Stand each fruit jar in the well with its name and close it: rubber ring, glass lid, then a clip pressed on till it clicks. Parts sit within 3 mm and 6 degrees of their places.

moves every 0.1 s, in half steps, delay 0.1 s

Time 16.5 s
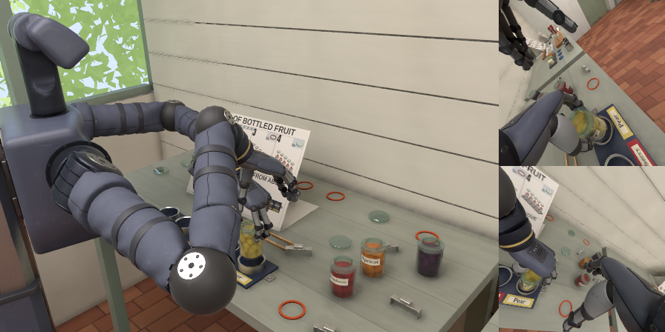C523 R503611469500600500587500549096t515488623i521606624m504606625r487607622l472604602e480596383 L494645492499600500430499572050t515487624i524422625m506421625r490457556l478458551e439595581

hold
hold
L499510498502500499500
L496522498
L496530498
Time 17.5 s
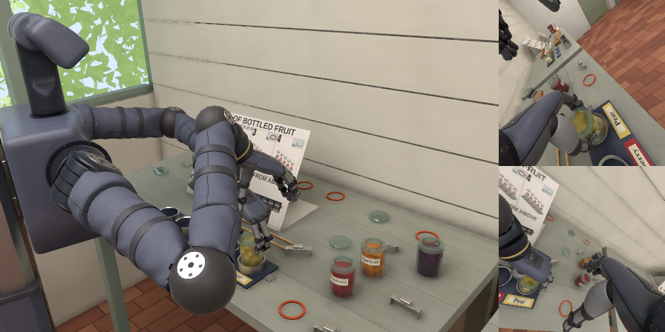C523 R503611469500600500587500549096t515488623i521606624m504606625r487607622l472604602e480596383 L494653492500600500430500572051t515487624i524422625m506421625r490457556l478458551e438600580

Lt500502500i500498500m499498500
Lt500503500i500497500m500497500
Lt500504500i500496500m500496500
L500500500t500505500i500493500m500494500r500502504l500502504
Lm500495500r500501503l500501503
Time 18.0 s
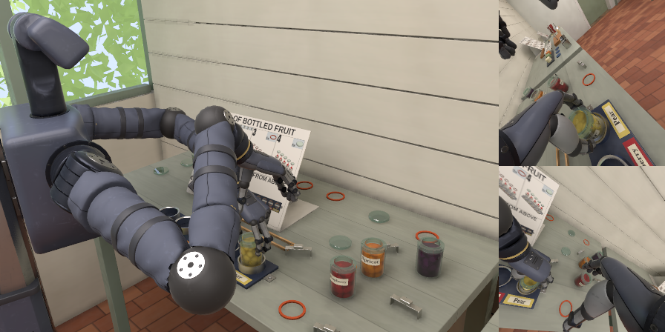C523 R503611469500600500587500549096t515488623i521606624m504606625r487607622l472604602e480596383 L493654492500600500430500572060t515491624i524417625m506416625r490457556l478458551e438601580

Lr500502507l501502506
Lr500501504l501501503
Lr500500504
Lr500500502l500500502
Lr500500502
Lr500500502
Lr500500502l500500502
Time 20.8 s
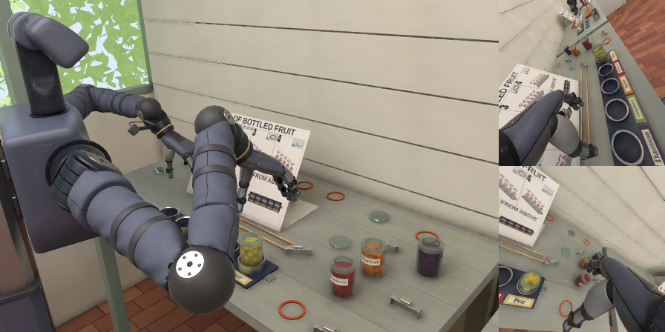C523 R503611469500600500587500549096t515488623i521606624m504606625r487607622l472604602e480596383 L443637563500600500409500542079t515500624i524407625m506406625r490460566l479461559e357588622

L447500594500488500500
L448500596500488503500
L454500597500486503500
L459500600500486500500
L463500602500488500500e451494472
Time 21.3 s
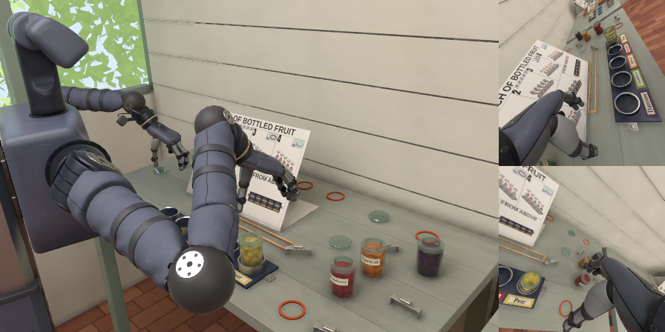C523 R503611469500600500587500549096t515488623i521606624m504606625r487607622l472604602e480596383 L429636588500600500405500530079t515500624i524407625m506406625r490460566l479461559e328584613

L470500605501488502500e467502483
L484500606501488502500
L499500607500488500500
L524500600500486500500
L547500593501486502500
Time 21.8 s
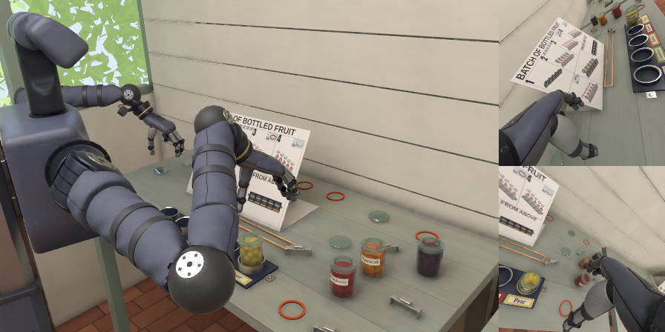C523 R503611469500600500587500549096t515488623i521606624m504606625r487607622l472604602e480596383 L422636617500600499402500519079t515500624i524407625m506406625r490460566l479461559e322583608

L565502584503488500500
L576502575503488500500
L578508568502488499500
L571516559502488499500
L550526542503490500500
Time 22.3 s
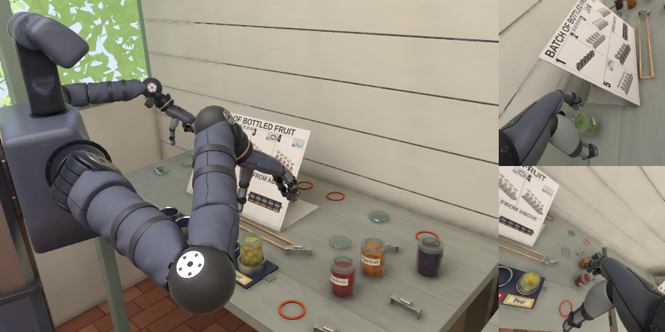C523 R503611469500600500587500549096t515488623i521606624m504606625r487607622l472604602e480596383 L438637639500600499400500508079t515500624i524407625m506406625r490460566l479461559e340586618

L530532525503492500500
L512522509
L503508500
hold
hold
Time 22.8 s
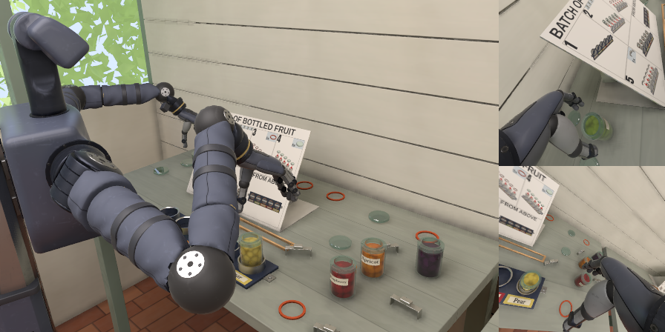C523 R503611469500600500587500549096t515488623i521606624m504606625r487607622l472604602e480596383 L446643646500600500400500502079t515500624i524407625m506406625r490460566l479461559e348588620

L502514499499500498500
L504530499497500500500
L504542499e510502503
L502546499
L502538499
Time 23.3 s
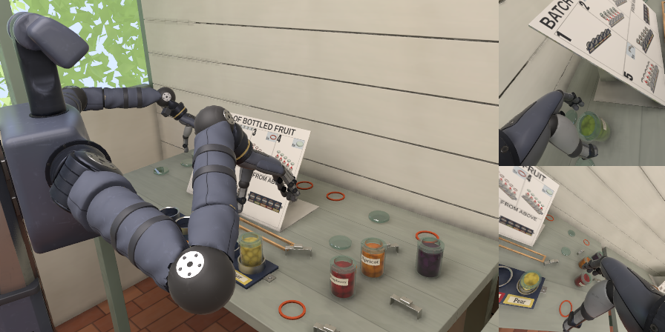C523 R503611469500600500587500549096t515488623i521606624m504606625r487607622l472604602e480596383 L446649645500600499400500502079t515500624i524407625m506406625r490460566l479461559e350589620

L499530498
L500516500
L500506500
hold
Lt500496500i500504500m500504500
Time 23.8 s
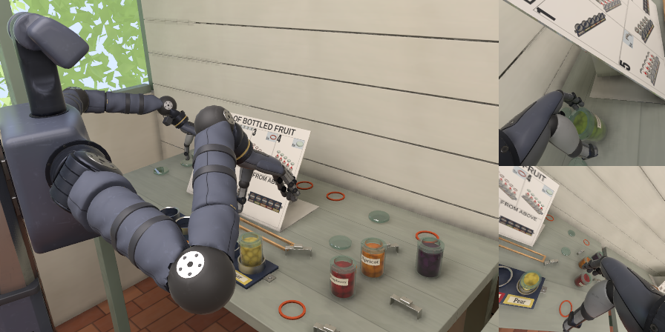C523 R503611469500600500587500549096t515488623i521606624m504606625r487607622l472604602e480596383 L447655645500600499400500502079t515500624i524407625m506406625r490460566l479461559e351590621

Lt500495500i500505500m500505500
Lt500495500i500505500
Lt500495500i500505500m500505500
Lt500495500i500505500m500505500
Lt500495500i500505500m500505500
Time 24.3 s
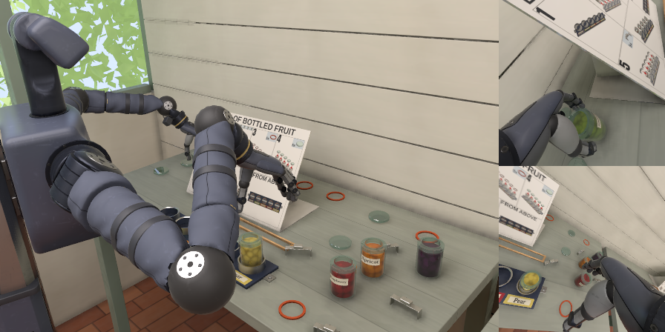C523 R503611469500600500587500549096t515488623i521606624m504606625r487607622l472604602e480596383 L447655645500600499400500502066t515494624i524414625m506413625r490460566l479461559e351590621

Lt500496500i500505500m501505500
Lt500496500i500505500m501505500
Lt500496500i500505500m500505500
Lt500496500i500505500m500505500
Lt500501500i500505500m500501500
Lt500495500i499502500m500502499
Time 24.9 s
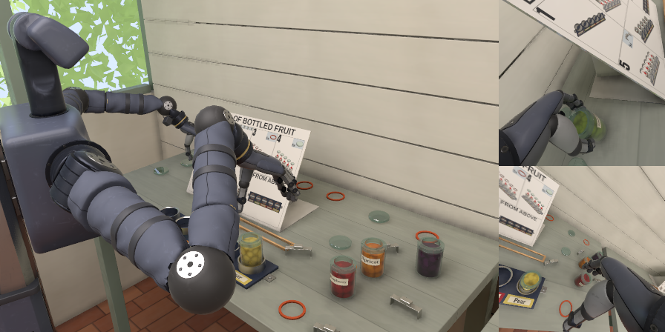C523 R503611469500600500587500549096t515488623i521606624m504606625r487607622l472604602e480596383 L447655645500600499400500502053t515489624i524422626m507420626r490460566l479461559e351590621

Lt501486498i499505499m500506498r500500497l500500498
Lt502477497i499508499m500510498
Lt502477497i499510499r500500497l501500497
Lt501477496i499512498m499512497r500500497
Lr500500497l501499498
Lr500500497l500500498
Lr500500497l500500498
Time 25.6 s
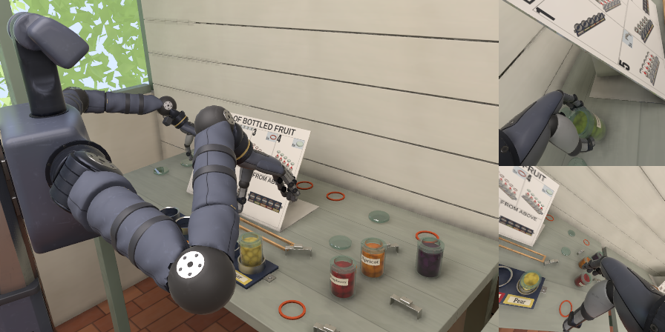C523 R503611469500600500587500549096t515488623i521606624m504606625r487607622l472604602e480596383 L447655645500600499400500502050t515487624i524423625m506421625r490460561l479460555e350590621

L498494501
L497474500500502500500r500499497l500499498
L494448495500508500500
L476430476502514499500
L455426459502520499500r499499499l500499498
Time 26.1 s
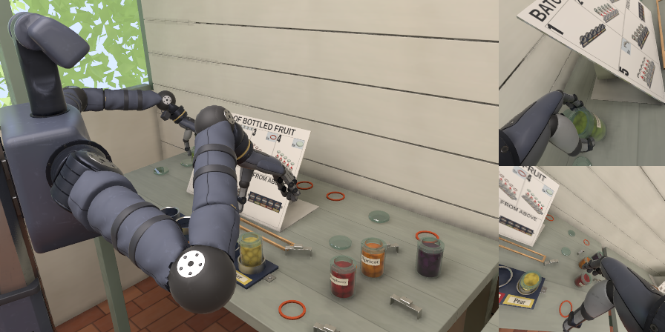C523 R503611470500600500587500549096t515488623i521606624m504606625r487607622l472604602e480596383 L445648645500600499400500506050t515487624i524423625m506421625r490459557l479459553e349589620

L436444443500524500500
L427464435498524501500
L422482432498524501500r500499499
L422490429497524500500
L432496421497524500500
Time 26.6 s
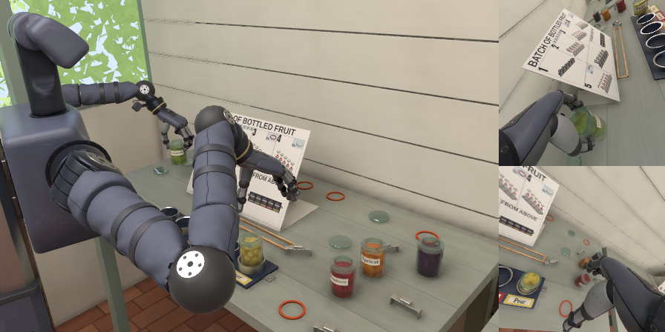C523 R503611470500600500587500549096t515488623i521606624m504606625r487607622l472604602e480596383 L427638628500600500404500527050t515487624i524423625m506421625r490458556l478459551e332585614

L444496412498526501500
L464498404498526501500
L484500398500524500500e483502491
L505500395500524500500e504508502
L519498397498524501500
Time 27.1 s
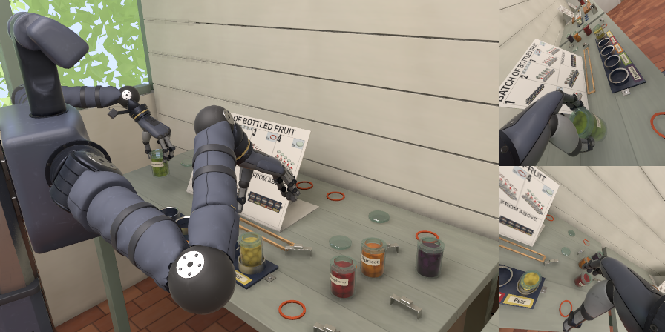C523 R503611469500600500587500549096t515488623i521606624m504606625r487607622l472604602e480596383 L417638603500600501412500548050t515487624i524423625m506421625r490458556l478459551e320583607

L530498398498524501500
L537498401498524501500
L541498403499524498500
L545498404499524498500
L546498406500524500500
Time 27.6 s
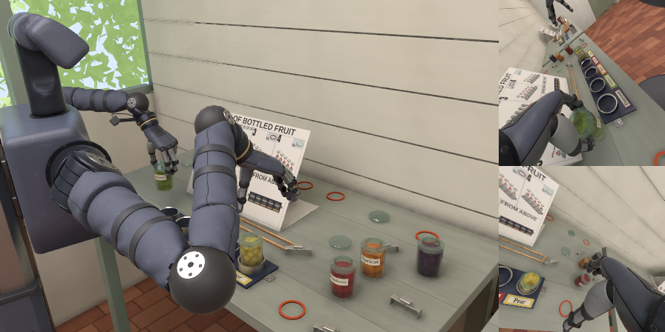C523 R503611469500600500587500549096t515488623i521606624m504606625r487607622l472604602e480596383 L427638577500600500425500566050t515487624i524423625m506421625r490458556l478459551e332585615

L549498406500524500500e611512533
L549498406499524498500e617506523
L547500408499524498500e625506512
L544508413500522500500
L540516424500520500500t500477496m501511498r500499500
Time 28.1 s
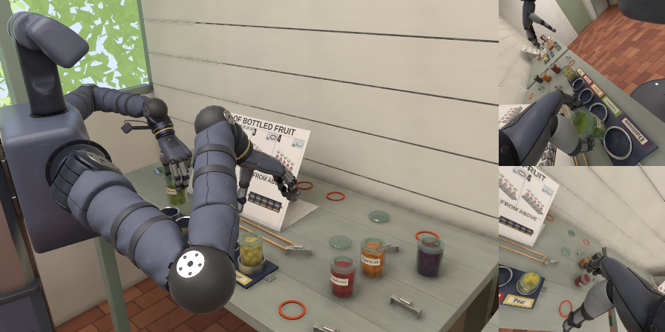C523 R503611469500600500587500549096t515488623i521606624m504606625r487607622l472604602e480596383 L440638552499600500442500582050t515487624i524423625m506421625r490458556l478459551e363588622

L528524448499516498500
L512528470499512498500
L504518489
hold
hold
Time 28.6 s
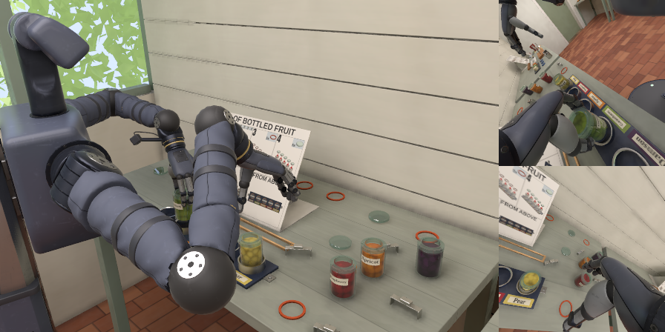C523 R503611469500600500587500549096t515488623i521606624m504606625r487607622l472604602e480596383 L446644542499600500452500587050t514487624i524423625m507421625r490457556l478459551e381593621

hold
L497510500
L494522499t503477496m499512497
L494530499
L497532500
